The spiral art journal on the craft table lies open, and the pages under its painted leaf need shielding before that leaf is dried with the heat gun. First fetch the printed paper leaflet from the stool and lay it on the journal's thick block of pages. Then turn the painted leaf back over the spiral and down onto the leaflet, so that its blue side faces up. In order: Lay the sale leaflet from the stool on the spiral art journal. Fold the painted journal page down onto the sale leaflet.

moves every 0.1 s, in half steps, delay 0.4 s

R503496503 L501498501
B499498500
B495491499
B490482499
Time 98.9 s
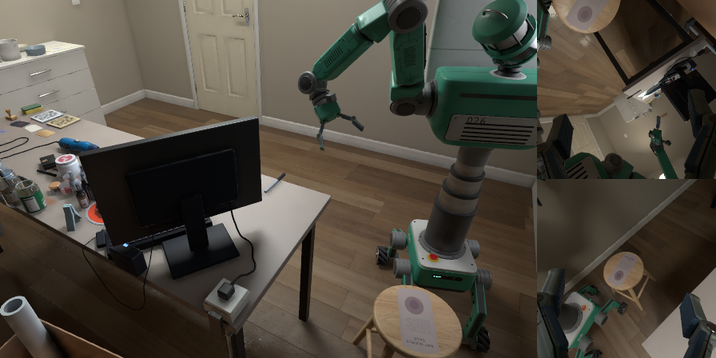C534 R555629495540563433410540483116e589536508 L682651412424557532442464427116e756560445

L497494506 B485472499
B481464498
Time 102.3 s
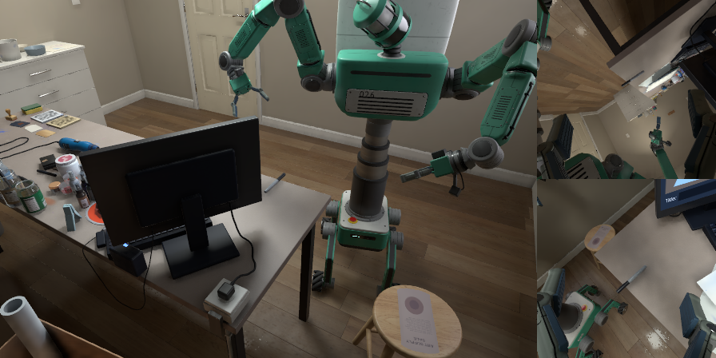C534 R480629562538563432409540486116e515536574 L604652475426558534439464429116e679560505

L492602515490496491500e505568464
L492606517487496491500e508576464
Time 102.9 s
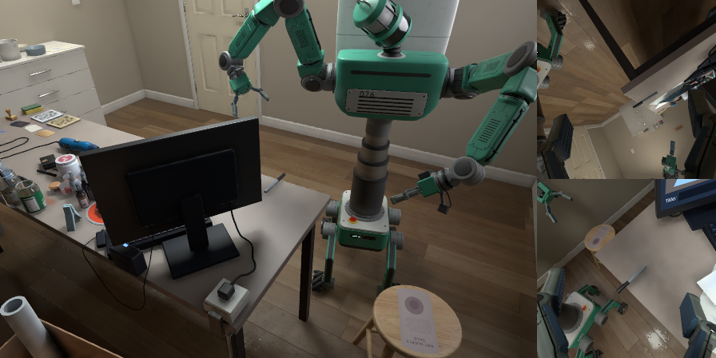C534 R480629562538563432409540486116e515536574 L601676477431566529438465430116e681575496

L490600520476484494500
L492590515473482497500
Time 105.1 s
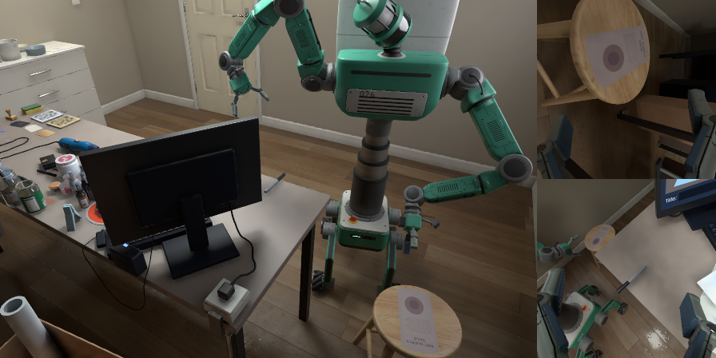C534 R480629562538563432409540486116e515536574 L627740481480558421486419443116e711669511

hold
hold
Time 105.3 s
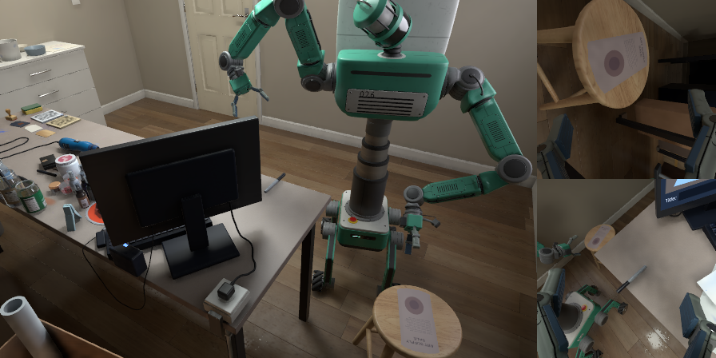C534 R480629562538563432409540486116e515536574 L628740481482558420487418444116e712670512

L501496501
hold
L501496501
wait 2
L504518493500500500489
L506540484500500500473
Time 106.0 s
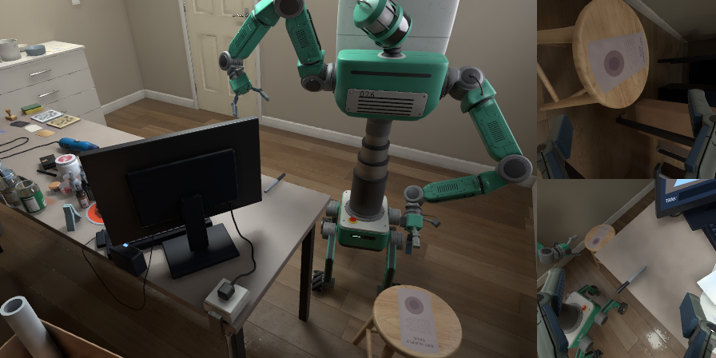C534 R480629562538563432409540486116e515536574 L628740482482558420487418444116e712670511

L509564475
L508576470499500501464
L510582468
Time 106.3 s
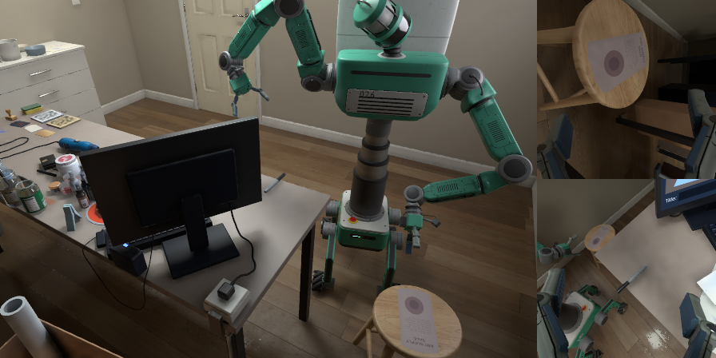C534 R480629562538563432409540486116e515536574 L628740481482558420487418444116e712670511

L510582468e470530519
L508574467e467528519
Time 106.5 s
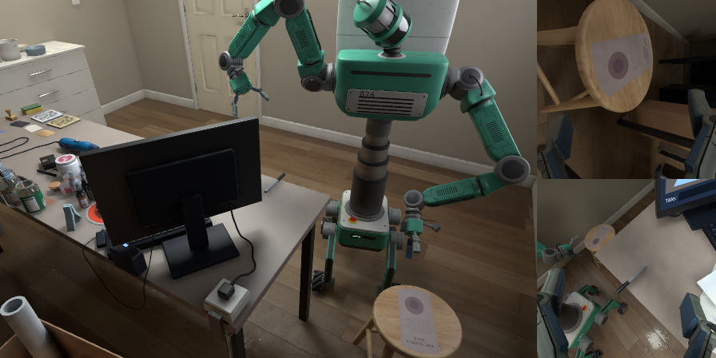C534 R480629562538563432409540486116e515536574 L628746479482558420487418444112e711671512

L504564466e463524515
L498550466
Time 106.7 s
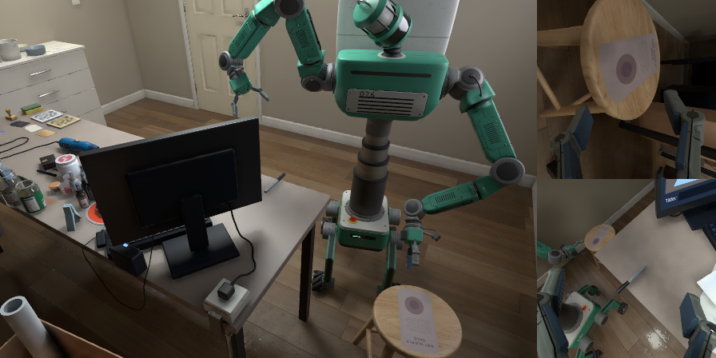C534 R480629562538563432409540486116e515536574 L629755475482557420487418444080e708674513

L497542468
L496532472
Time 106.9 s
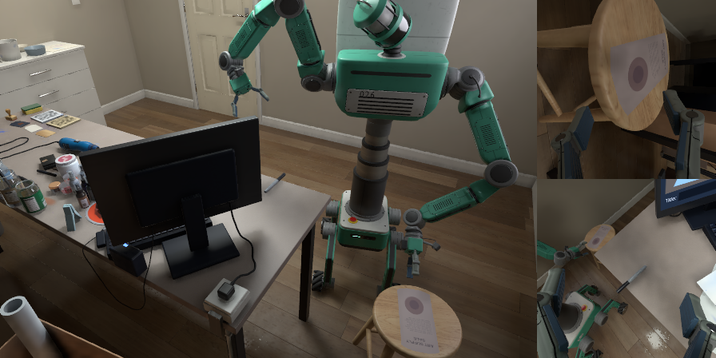C534 R480629562538563432409540486116e515536574 L630764472482557420487418445080e705677515

L496524478
L498512487
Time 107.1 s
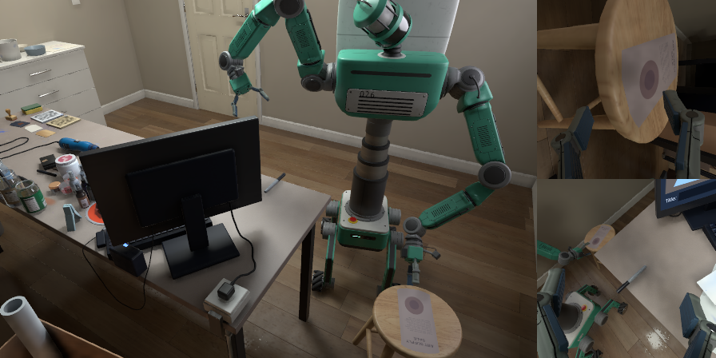C534 R480629562538563432409540486116e515536574 L630771468482557420487418445080e701679517

L501502496
hold
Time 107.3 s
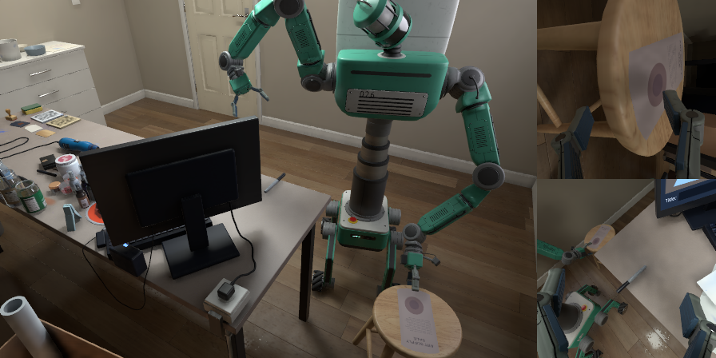C534 R480629562538563432409540486116e515536574 L630775464482557420487418445080e697681517

hold
L500500500
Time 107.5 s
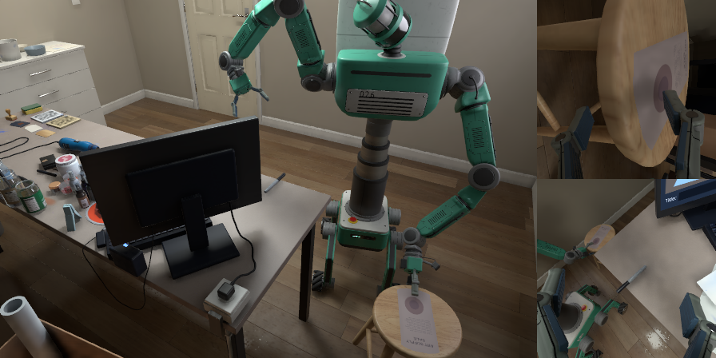C534 R480629562538563432409540486116e515536574 L629777462482557420487418444080e693682518

L500508500
L501510501
hold
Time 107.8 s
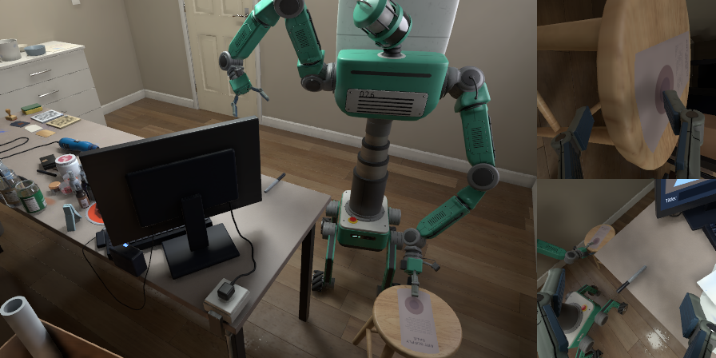C534 R480629562538563432409540486116e515536574 L629778462482557420487418444080e693682518

L503500500
hold
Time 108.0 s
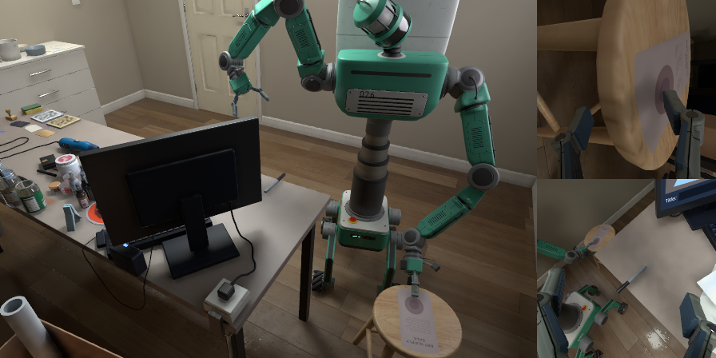C534 R480629562538563432409540486116e515536574 L629778461482557420487418444080e693682518

L503498508
L505500521
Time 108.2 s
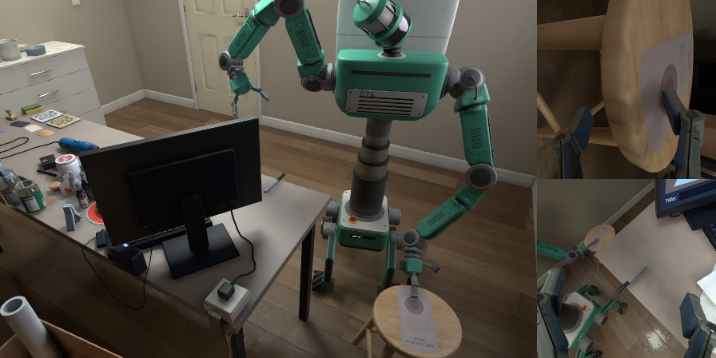C534 R480629562538563432409540486116e515536574 L629779462482557420487418444080e691683519

L507500531
L509500535
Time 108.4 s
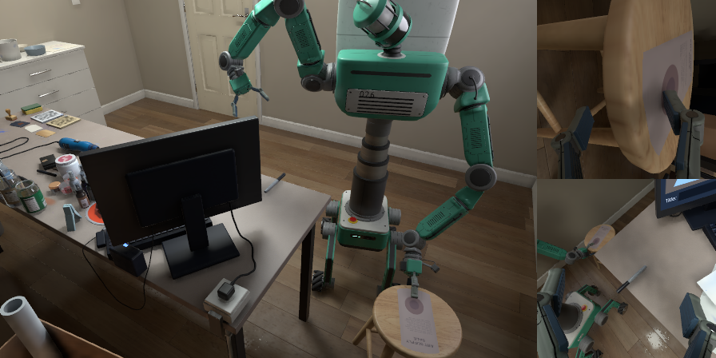C534 R480629562538563432409540486116e515536574 L629780461482557420487418444080e691683519

L509500535
L509500535
